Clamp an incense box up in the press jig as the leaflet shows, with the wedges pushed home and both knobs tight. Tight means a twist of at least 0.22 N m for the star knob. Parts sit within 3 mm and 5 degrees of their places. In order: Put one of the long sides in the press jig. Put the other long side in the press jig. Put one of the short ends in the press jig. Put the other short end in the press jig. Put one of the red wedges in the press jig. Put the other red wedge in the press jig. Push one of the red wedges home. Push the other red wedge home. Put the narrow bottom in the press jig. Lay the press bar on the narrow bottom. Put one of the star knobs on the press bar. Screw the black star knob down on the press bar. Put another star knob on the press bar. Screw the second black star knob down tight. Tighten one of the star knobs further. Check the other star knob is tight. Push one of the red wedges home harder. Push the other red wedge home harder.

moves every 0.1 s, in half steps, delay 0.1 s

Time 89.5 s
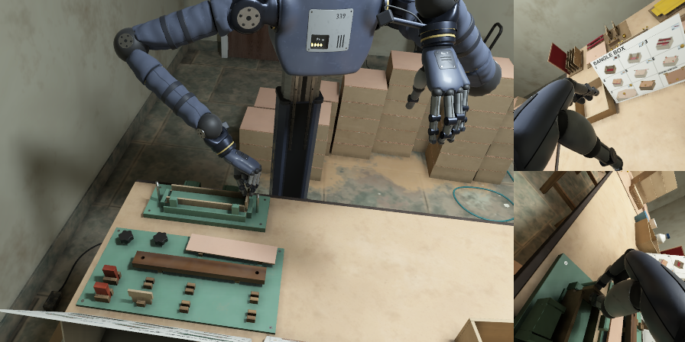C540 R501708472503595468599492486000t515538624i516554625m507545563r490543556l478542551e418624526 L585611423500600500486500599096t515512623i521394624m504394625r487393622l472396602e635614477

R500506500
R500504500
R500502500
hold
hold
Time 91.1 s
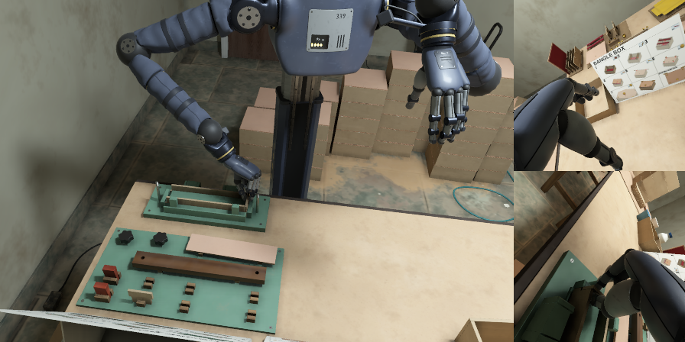C540 R501713472503595468599492486000t515538624i516554625m507545563r490543556l478542551e419627526 L585611423500600500486500599096t515512623i521394624m504394625r487393622l472396602e635614477

R502504501
hold
R500500500
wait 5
Rt501505499i501495498
R501500503t500502499i500498499
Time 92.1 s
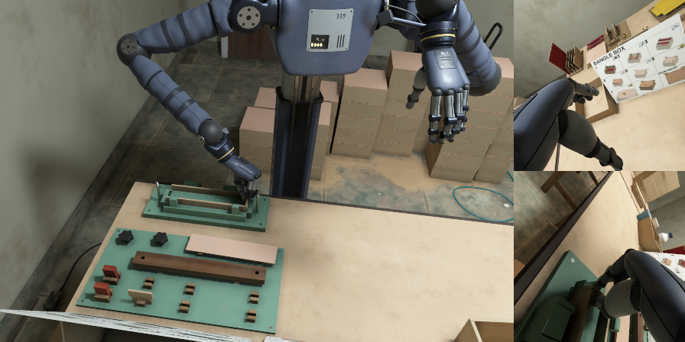C540 R501713472503595468599492486000t515538624i516554625m507545563r490543556l478542551e419628526 L585611423500600500486500599096t515512623i521394624m504394625r487393622l472396602e635614477

Rt500499500i500501500
R500500500t500498500i500502500
Rt500497500i499503500
Rt500496500i499504500
hold
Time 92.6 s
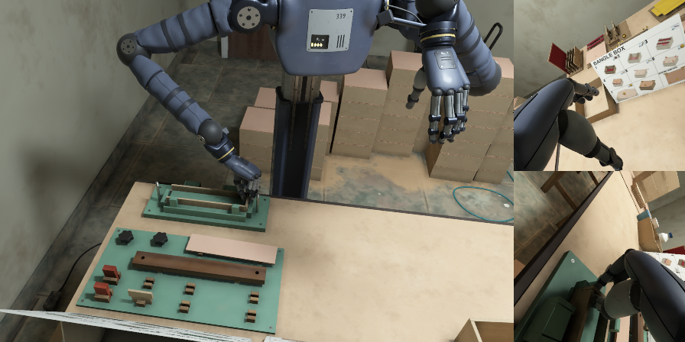C540 R501713472503595468599492486000t515536624i516557625m507545563r490543556l478542551e419628526 L585611423500600500486500599096t515512623i521394624m504394625r487393622l472396602e635614477

Rt501497500i500502500
hold
Rt501498500
hold
R500496500
R500492500
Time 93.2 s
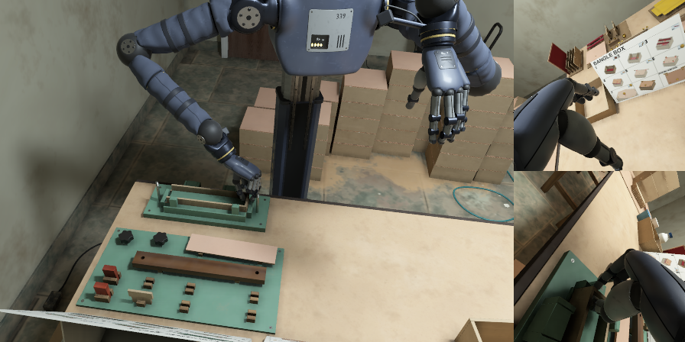C540 R501713472503595468599492486005t515532623i516559625m507545563r490543556l478542551e419628526 L585611423500600500486500599096t515512623i521394624m504394625r487393622l472396602e635614477

R499484502t500501500i500502500m500499503r500499502l500499502
R497480501i499502500m500500504r500497504l501498503
R496474500t499500501m500499508r500497505l501498505
R496468500r500499506l500499503
R495468502m500501504r500500504
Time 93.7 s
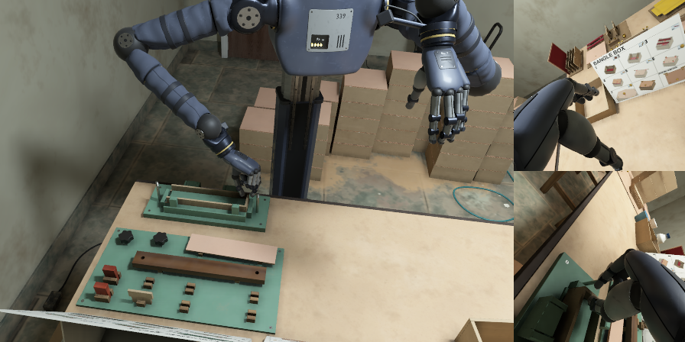C540 R500708472503594467599492486005t515532624i515561625m507544568r490540561l479540555e418623526 L585611423500600500486500599096t515512623i521394624m504394625r487393622l472396602e635614477

R496474503i500501500m500500502r500501503l500500502
R497484501m500500502r500500502
Rr500500502
Rm499500502l500500502
Rr500500501
Rm500500502
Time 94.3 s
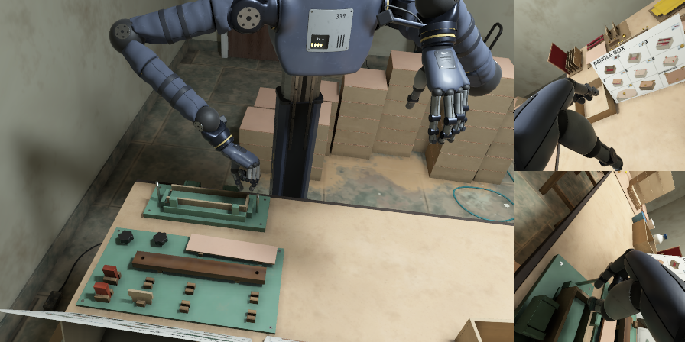C540 R499703472503595468599492486006t515532625i516562625m506544573r490540566l478539559e416618525 L585611423500600500486500599096t515512623i521394624m504394625r487393622l472396602e635614477

R498500499l501500501
R496498498
R494494494
R490492492
R486490488500502500500
R482488483500504500500
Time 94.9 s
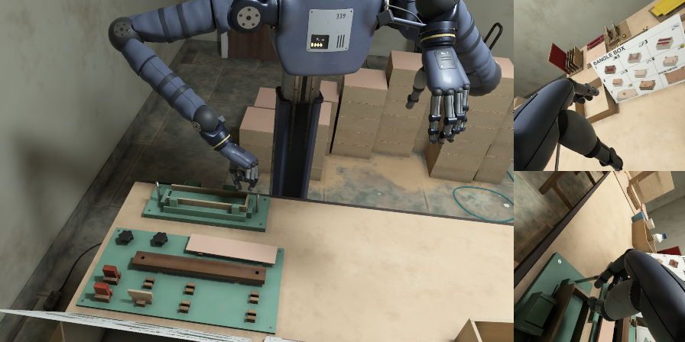C540 R498702471503595467599492486006t515532625i516562625m507544574r490540566l479539559e416616525 L585611423500600500486500599096t515512623i521394624m504394625r487393622l472396602e635614477

R480488478500506500500
R478488474500508500500
R475488470497512501500
R473490467499516502500
R468494459499520502500
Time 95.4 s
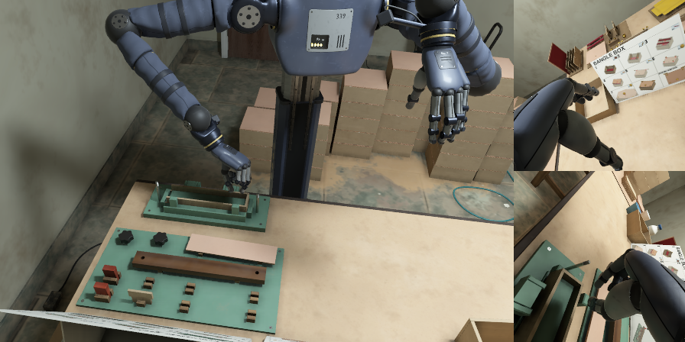C540 R492699464501594467597492479006t515532625i516562625m507544574r490540566l479539559e415610524 L585611423500600500486500599096t515512623i521394624m504394625r487393622l472396602e635614477

R465496451497524501500
R465498448499526502500
R465500447499530502500t500497500i499503500
R462500445497532501500
R461500446497534501500t500497500
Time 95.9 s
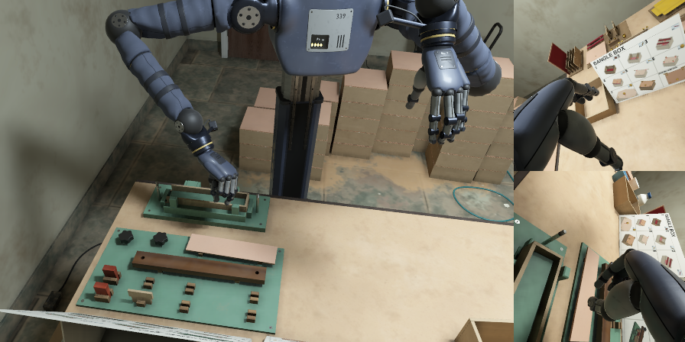C540 R482698452492594467590493457007t515531625i515563625m507544574r490540566l479539559e416612524 L585611423500600500486500599096t515512623i521394624m504394625r487393622l472396602e635614477

R462500445498534504500i500501500
R463500443498534504500
R466498442496534503500
R467500443499534502500
R466500445499534502500
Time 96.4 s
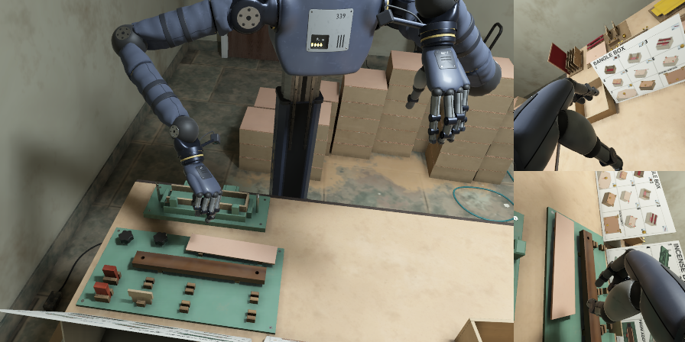C540 R471698437480593470572493431011t515529624i515565625m507544575r490540566l479539559e418623525 L585611423500600500486500599096t515512623i521394624m504394625r487393622l472396602e635614477

R465498444496536503500
R464498446498536504500
R463498447498534504500
R464500446496534503500
R465502444496534503500
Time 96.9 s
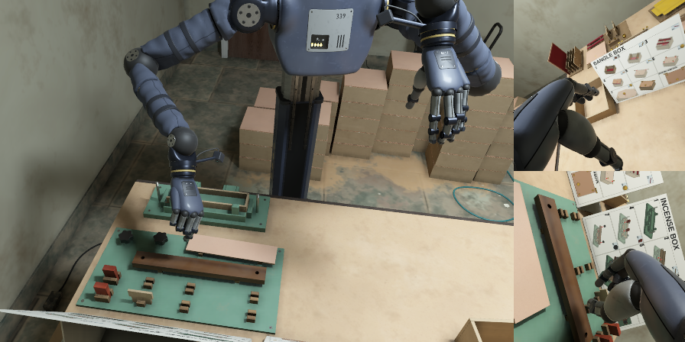C540 R461698422470593478546493411011t515529624i515565625m507544575r490540566l479539559e424638522 L585611423500600500486500599096t515512623i521394624m504394625r487393622l472396602e635614477

R466508442498534504500
R467514443498534504500
R470518447499532502500
R472522448499530502500
R476522452496528503500
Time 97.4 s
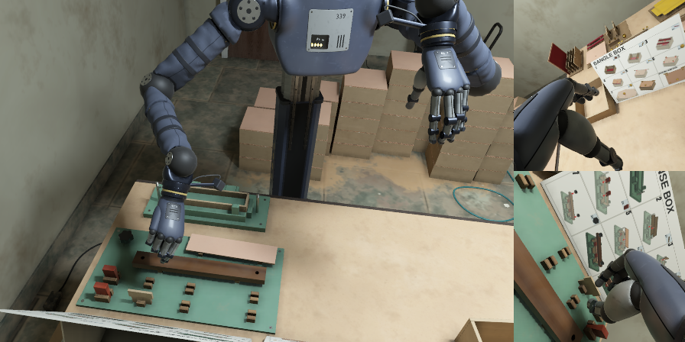C540 R451701407463592487516493401011t515529624i515565625m507544575r490540566l479539559e436650512 L585611423500600500486500599096t515512623i521394624m504394625r487393622l472396602e635614477

R480522457496524503500
R483520465498520504500
R485518469499516502500
R486514472499514502500
R488512477499510502500
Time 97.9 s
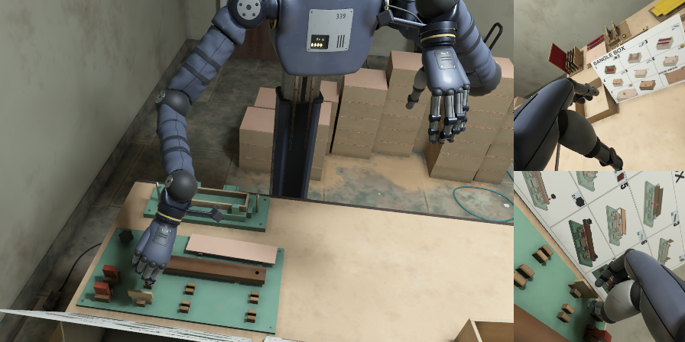C540 R445706396460591495494492401011t515529624i515565625m507544575r490540566l479539559e448656501 L585611423500600500486500599096t515512623i521394624m504394625r487393622l472396602e635614477

R491510484499506502500
R493508487499504502500
R494506490
R497504494
R499500497498500499500
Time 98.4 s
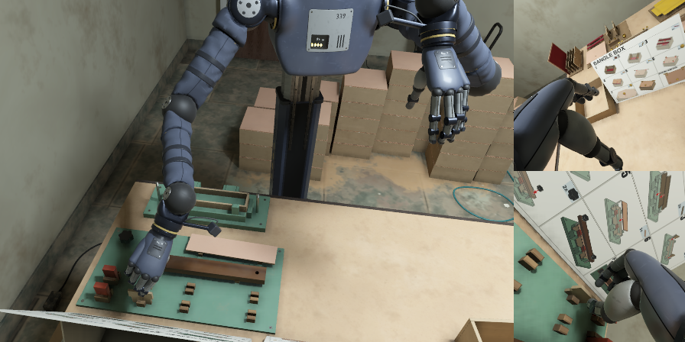C540 R442709392459591497488492401011t515529624i515565625m507544575r490540566l479539559e452656496 L585611423500600500486500599096t515512623i521394624m504394625r487393622l472396602e635614477

hold
hold
hold
R499506502
R499514502
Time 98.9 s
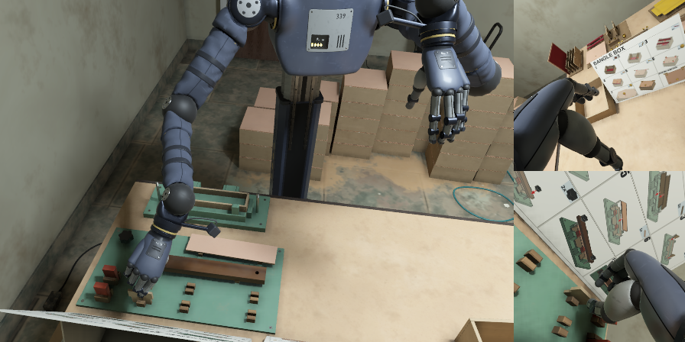C540 R442709391459591497488491401011t515529624i515565625m507544575r490540566l479539559e452656496 L585611423500600500486500599096t515512623i521394624m504394625r487393622l472396602e635614477

R501518503
R501518503
R499518502
R500518500
R501512498
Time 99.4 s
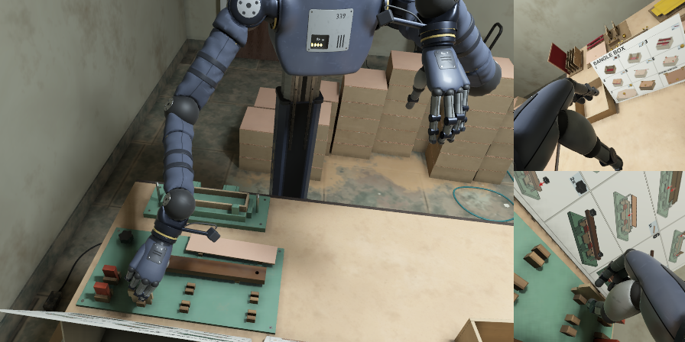C540 R442714392459591497488491401011t515529624i515565625m507544575r490540566l479539559e454657496 L585611423500600500486500599096t515512623i521394624m504394625r487393622l472396602e635614477

R500508500
hold
hold
Rt500505500i500497500
Rt500506500i500496500
hold
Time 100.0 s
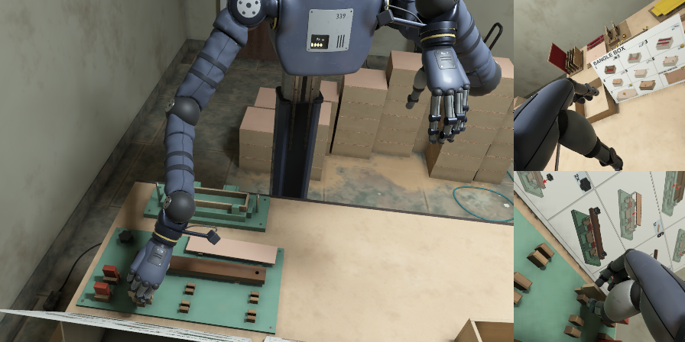C540 R442716392459591497488491401010t515529625i515564625m507544575r490540566l479539559e454658496 L585611423500600500486500599096t515512623i521394624m504394625r487393622l472396602e635614477

Rt500505500i500496500
Rt500505500i500496500
Rt500505500i500496500
Rt500505500i500495500
Rt500505500i500495500
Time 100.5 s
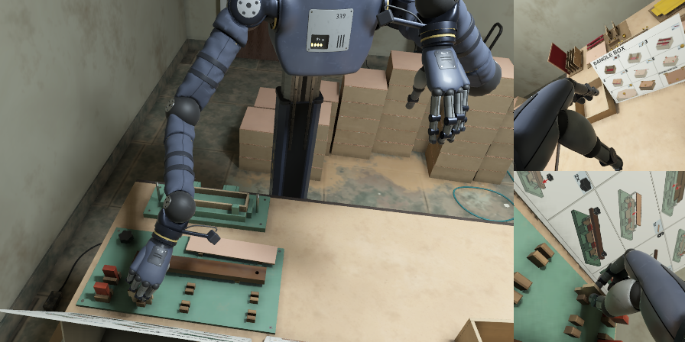C540 R442716392459591497488491401000t515538625i516558625m507544575r490540566l479539559e454658496 L585611423500600500486500599096t515512623i521394624m504394625r487393622l472396602e635614477

Rt500501500i500499500
Rt501505498i501495498m500500499r500500499l500500499
Rt501509496i501492496m500500497r500500497l500500497
hold
Rt501510497i502491497m500500497r500500497
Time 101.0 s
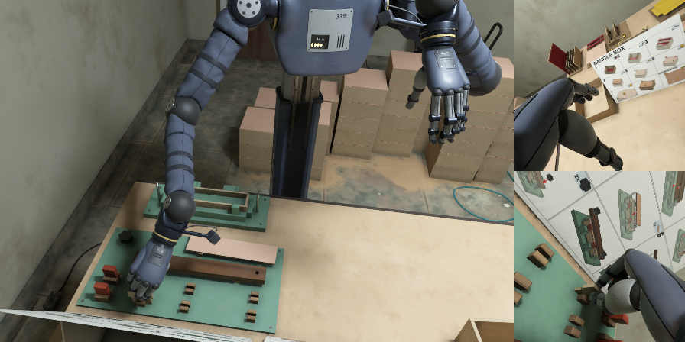C540 R442716392459591497488491401000t515540624i516556625m507544574r490540565l479540558e454658496 L585611423500600500486500599096t515512623i521394624m504394625r487393622l472396602e635614477

Rm500500497r500500497l501500498
R500498500m500500497l501501498
R501494498t501509497i501491497m500500497r500500497l501501498
R501490498m500500497r500500497l500500498
R498488499
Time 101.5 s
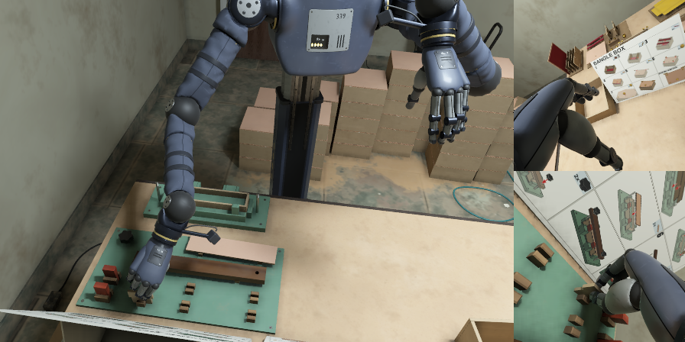C540 R442716392459591497488491401000t515541624i517556625m507544569r490540561l479540555e454658496 L585611423500600500486500599096t515512623i521394624m504394625r487393622l472396602e635614477

R497484501m500500497r500501497l500500498
R497482501
R500484500m500500497l500501498
R500486500
R500484500m500501498r500501499l500501499
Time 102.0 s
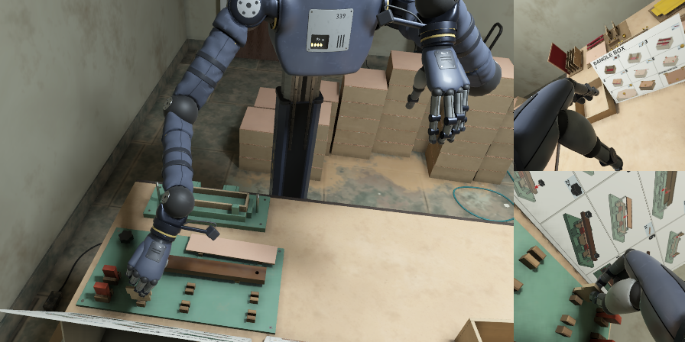C540 R442712392459591497488491401000t515541624i516556625m507544565r490541557l479540552e453657496 L585611423500600500486500599096t515512623i521394624m504394625r487393622l472396602e635614477

R503482499
R502478501
R499474502500498500500r499501499
R500472504500494500500
R499472506502492501500
